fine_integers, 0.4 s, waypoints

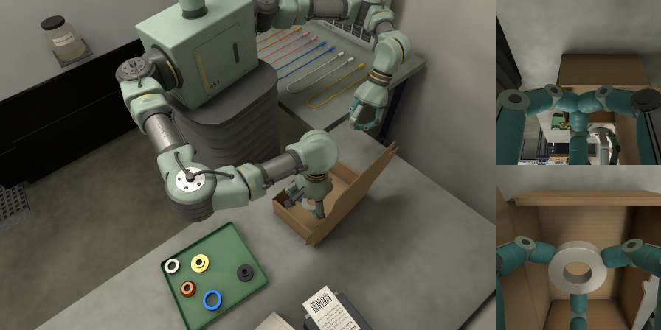R 489 -59 115, 0 0 -100, -86 52 0, 46, tips 0 -31 137, 26 16 133, -27 16 133. L 430 221 149, 0 -47 -88, 87 44 -23, 0, tips 0 7 132, 6 -3 133, -5 -3 133. Base. Camera 719 -405 869, -49 34 -80, 68 72 -12
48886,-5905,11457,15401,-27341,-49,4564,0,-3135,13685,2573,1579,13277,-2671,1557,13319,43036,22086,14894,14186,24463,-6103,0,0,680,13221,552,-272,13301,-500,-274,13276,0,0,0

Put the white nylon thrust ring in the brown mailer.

48847,-6187,5016,15412,-27334,-42,3109,0,-733,12354,-109,149,11482,-67,-214,11543,43039,22041,14831,14181,24467,-6105,65,0,-235,12521,-757,430,12195,898,528,12170,6,3,-1
